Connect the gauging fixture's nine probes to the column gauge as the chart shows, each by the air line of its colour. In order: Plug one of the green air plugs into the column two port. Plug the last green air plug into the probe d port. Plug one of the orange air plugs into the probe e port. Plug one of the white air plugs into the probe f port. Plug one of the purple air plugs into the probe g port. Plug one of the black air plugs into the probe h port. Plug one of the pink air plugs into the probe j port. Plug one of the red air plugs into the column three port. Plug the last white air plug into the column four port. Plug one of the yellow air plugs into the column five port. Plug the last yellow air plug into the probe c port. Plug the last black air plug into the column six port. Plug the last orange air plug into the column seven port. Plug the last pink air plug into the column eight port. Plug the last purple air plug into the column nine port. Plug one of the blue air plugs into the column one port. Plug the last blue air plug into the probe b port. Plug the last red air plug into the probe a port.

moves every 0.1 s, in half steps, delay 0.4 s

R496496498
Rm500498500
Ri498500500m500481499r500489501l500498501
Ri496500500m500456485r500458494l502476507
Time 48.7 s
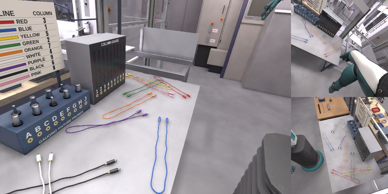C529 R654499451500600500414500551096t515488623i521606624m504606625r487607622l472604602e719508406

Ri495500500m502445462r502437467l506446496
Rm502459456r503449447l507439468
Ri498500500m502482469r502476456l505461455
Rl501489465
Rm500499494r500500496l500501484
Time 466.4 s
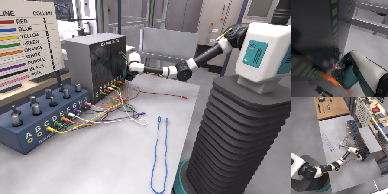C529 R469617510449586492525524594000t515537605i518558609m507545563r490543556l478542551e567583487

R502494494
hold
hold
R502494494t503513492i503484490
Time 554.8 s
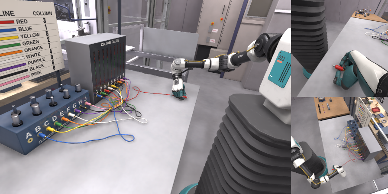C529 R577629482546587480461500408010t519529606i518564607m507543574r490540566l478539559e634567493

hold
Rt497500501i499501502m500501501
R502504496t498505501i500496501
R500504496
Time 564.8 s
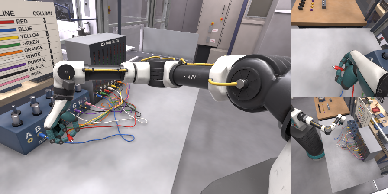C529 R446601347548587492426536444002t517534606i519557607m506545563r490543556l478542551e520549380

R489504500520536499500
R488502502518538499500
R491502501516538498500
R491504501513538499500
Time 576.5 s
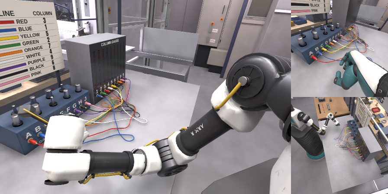C529 R441602342453588507515500599011t517529606i517565608m506543574r490541566l479539560e527599332

done
